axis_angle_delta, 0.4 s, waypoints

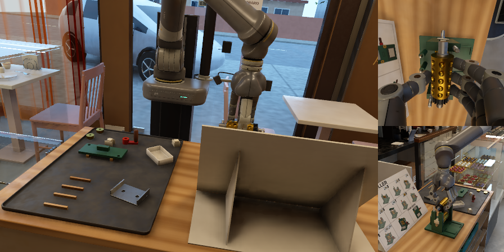R 511 324 153, 0 0 -100, -100 0 0, 33, tips 0 -29 175, 30 28 178, 0 28 178, -30 28 178. Base. Camera 1291 245 464, -91 -10 -39, -14 99 9

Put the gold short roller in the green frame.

position: 0.0 0.1 -2.8; rotation: 0.54 -0.83 0.13 0.1; gripper: 1.9; thumb: 0.0 2.8 -1.1; index: 0.0 -1.6 -0.5; middle: 0.0 -1.8 -0.6; ring: 0.0 -1.7 -0.5
base: 0.0 0.0 0.0
